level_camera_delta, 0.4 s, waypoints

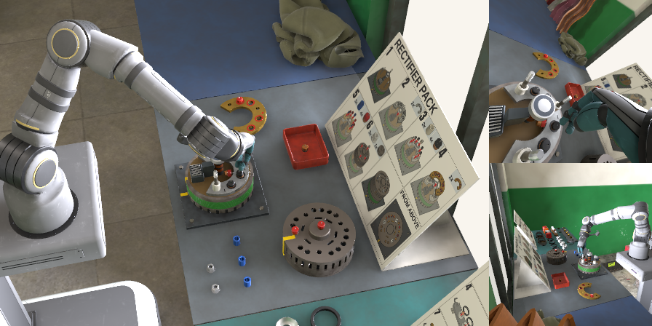R -31 1172 990, 0 100 0, 62 0 79, 0, tips 13 54 95, 18 35 102, 4 29 96. Base. Camera 1279, -2 76 65, 100 2 0

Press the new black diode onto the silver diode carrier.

R500500500500500500512t500473509i503516503m502523509 B500500500
